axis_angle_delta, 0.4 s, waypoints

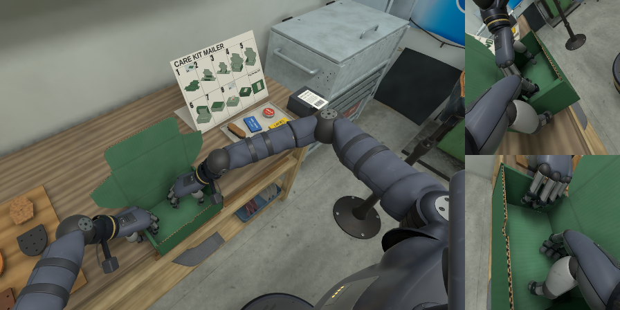R 569 -9 837, 1 0 -100, 60 80 1, 57, tips 15 11 124, 21 83 125, 4 83 125, -12 83 122, -27 85 109. L 557 147 856, 0 -5 -100, 2 100 -5, 9, tips 17 -37 123, 22 -61 125, 4 -62 124, -13 -62 121, -28 -62 109. Base. Camera 204 178 1578, 44 -46 -78, -69 -72 4

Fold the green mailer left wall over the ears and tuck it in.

right position: -0.1 -0.3 -1.8; rotation: 0.82 -0.03 -0.58 1.1; gripper: 5.4; thumb: 0.3 0.2 0.1; index: 0.0 0.0 0.0; middle: 0.0 0.0 0.0; ring: 0.0 0.0 0.0; little: 0.0 0.0 0.0
left position: 0.2 0.0 -0.3; rotation: 0.05 0.98 -0.18 0.4; gripper: 3.1; thumb: -0.2 1.3 0.1; index: -0.1 -0.9 0.0; middle: 0.0 -0.7 0.1; ring: 0.0 -0.7 0.0; little: 0.0 -1.0 0.0
base: 0.0 0.0 0.0
